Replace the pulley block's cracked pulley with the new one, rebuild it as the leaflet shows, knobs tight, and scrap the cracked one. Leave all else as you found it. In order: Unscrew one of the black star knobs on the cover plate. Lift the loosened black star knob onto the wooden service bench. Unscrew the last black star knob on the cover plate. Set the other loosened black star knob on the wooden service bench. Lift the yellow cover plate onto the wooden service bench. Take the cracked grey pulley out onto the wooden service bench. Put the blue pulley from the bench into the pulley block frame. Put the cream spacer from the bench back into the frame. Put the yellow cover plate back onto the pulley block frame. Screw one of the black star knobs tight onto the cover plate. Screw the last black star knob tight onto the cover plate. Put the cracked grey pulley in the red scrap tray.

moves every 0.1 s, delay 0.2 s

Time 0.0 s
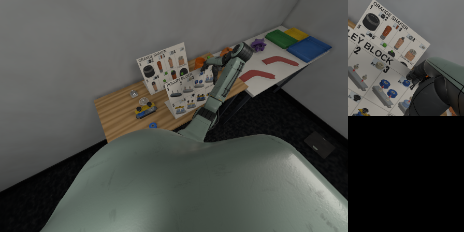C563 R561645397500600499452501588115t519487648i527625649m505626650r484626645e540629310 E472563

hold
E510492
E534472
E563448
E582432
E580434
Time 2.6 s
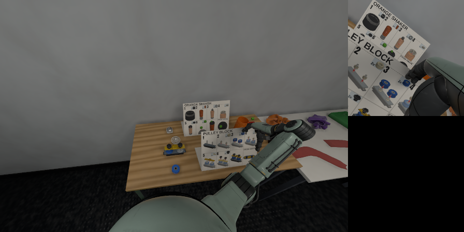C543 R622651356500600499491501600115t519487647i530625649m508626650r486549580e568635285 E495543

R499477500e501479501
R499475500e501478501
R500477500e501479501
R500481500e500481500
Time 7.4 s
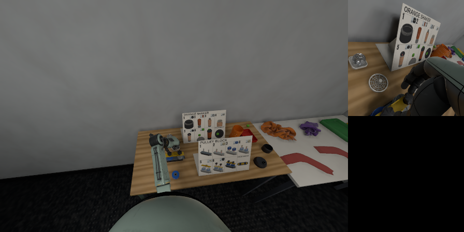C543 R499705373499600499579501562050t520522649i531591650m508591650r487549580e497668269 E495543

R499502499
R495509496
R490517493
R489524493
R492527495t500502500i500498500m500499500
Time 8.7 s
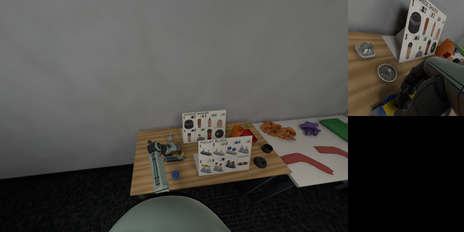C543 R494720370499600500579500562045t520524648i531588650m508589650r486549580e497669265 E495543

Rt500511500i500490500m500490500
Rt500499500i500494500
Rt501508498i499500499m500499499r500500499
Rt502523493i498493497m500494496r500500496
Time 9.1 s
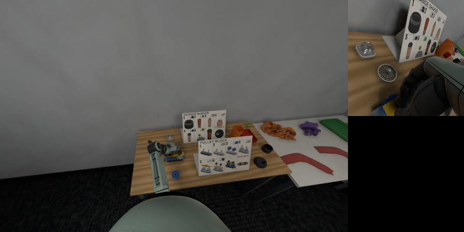C543 R494719370499600500579501562031t520529649i531579650m508580650r486549580e497669265 E495543

Rt504538486i498486495m499487493
R501499500500498500500t504538486i498484495m499486494r500500496
R501499501500486500500t504539485i498482494m499484494r500500497
R502499501500472500500r500500497
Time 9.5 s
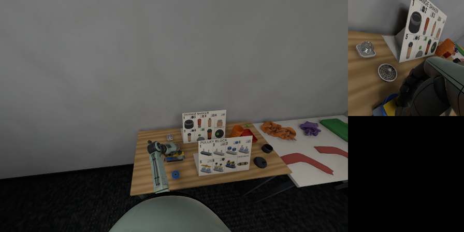C543 R494720370499600500578501562028t520532648i530579649m508579648r486549576e497669264 E495543

R501498501500467500500r500501497
R501498502501468500500t498539485i498481494r500501497
R500498502501469500500
R499498502501470500500t494539485m501488495r500501497
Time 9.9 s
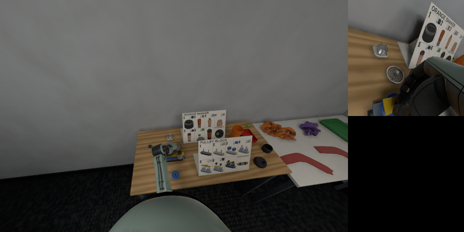C543 R494720370499600498549502587026t527532648i530579649m507576648r486549572e501671257 E495543

R499499502501471500500
R500498501501472500500
R501499502500474501500t501530490i498487496m500488495r500501499
R501500505498484501500t502510498i499496499m499495499r500500501
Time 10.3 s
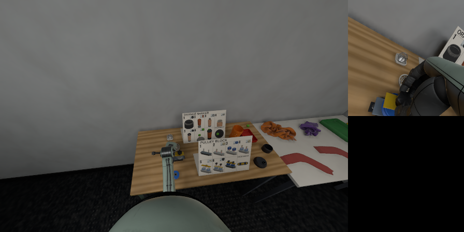C543 R494720369500600499507501600027t519532648i531578649m508579649r486550569e503671254 E495543

R500502507495495500500t502500500i500501500m499499500
R499504511491499499500t501500500m500501500
R499507514488500498500i500503500m500502500
R498508515487500498500t501504499m500503500
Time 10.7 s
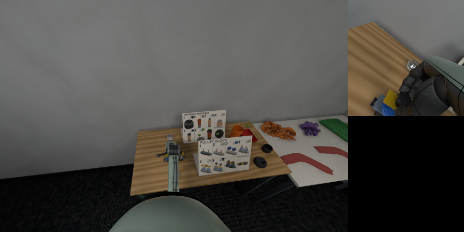C543 R494720371501600493487507599031t520527649i531578649m507578649r486550569e503670262 E495543

R499508515488500499500t500507498i500504500m500504500
R504505513493500499500t500507499i500507501m500507501r500499503
R510502512t500510499i500511501m500510501r500499506
R510500513t499511499i500512501m500512501r500499507
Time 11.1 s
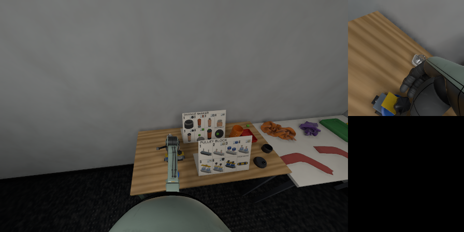C543 R494722375503597475487525596050t521512649i531582649m508582649r486550570e503666275 E495543

R506500516500501500500t499512499i500510500m500509500r500499506
R500500517t501512499i500505500r500499504
R495500516t504512499i500501500
R490500512t506510500r500500501
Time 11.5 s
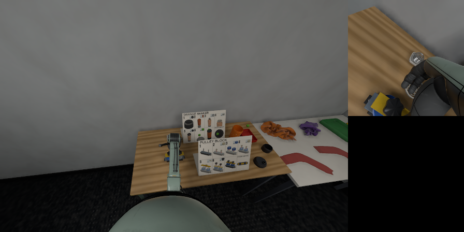C543 R497722380503597474487526596062t514514648i531596650m508595650r486548578e503664280 E495543

R487500508t508507500
R485500503t508502501
R485501498t508498501
R486502493t507494501
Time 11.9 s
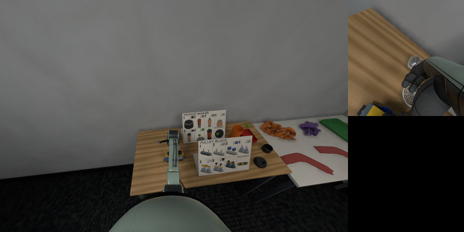C543 R494722384503597474487526596050t517526647i531596650m508596649r486548579e502663284 E495543

R489502488t505492501
R494501485t503489501
R498501483t499488501
R504501484t496486501
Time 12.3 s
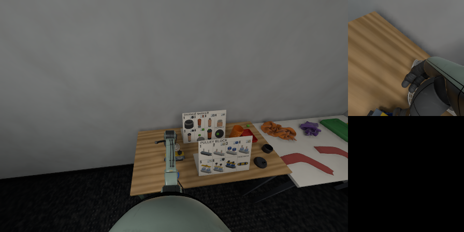C543 R489722381503597475487525596050t525527648i531596650m508596649r486548579e501664280 E495543

R509501486t493487501
R513501491t491490500
R515501495t489494500
R515500501t489499499
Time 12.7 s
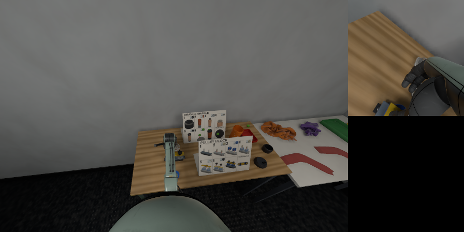C543 R492722376503597475488525596065t526511649i531595650m508596649r486548579e502666276 E495543

R514499506t491503499
R511500510t494506500
R507500513t497508500
R502500514t500509500
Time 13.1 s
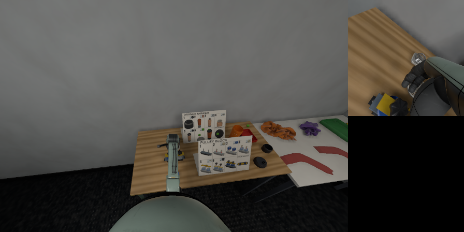C543 R496722377503597475488525596069t516507648i531595650m508596649r486548579e504666277 E495543

R497500514t502510500
R492500511t504510500
R487499508t507509500
R485500503t509507500
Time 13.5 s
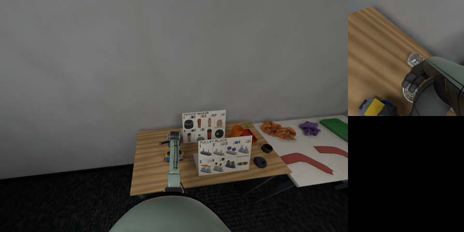C543 R496722383503597474487526596061t512515648i531595650m508596649r486548579e503663283 E495543

R484501498t511503501
R484501492t511498501
R487502488t509493502
R493502484t506490502
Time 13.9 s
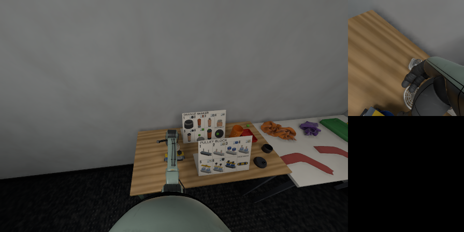C543 R491722383503597475487525596049t519528648i531595650m508596649r486548579e502663283 E495543

R498502483t502488501
R504502484t498487501
R509501486t495487500
R513500491t492490500
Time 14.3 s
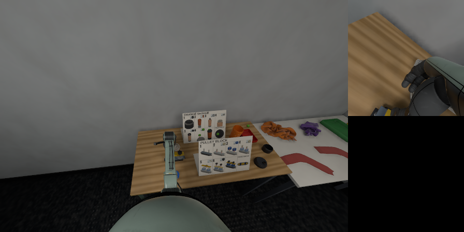C543 R489722378503597475488525596054t528522649i531595650m508596649r486548579e502665278 E495543

R515499495t490493499
R515499500t489498499
R515500505t491503499
R511500510t493506500
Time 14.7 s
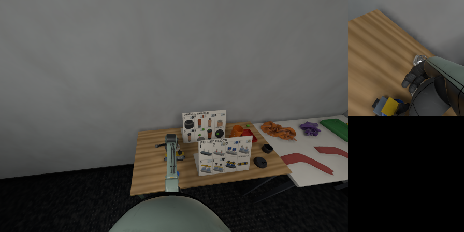C543 R495722375503597475488525596069t522507648i531595650m508596649r486548579e503666276 E495543

R507500512t495508500
R502499514t498510500
R497499514t501510500
R491499512t504510500
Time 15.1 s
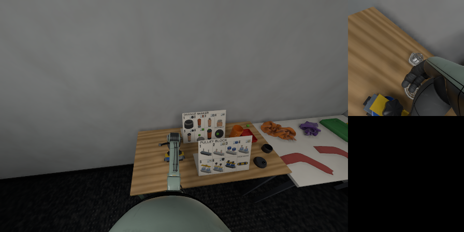C543 R498722380503597474488526596066t513511648i531595650m508596649r486548579e504664280 E495543

R487499509t506508501
R485500504t508506501
R484500499t510502501
R485501493t511498501
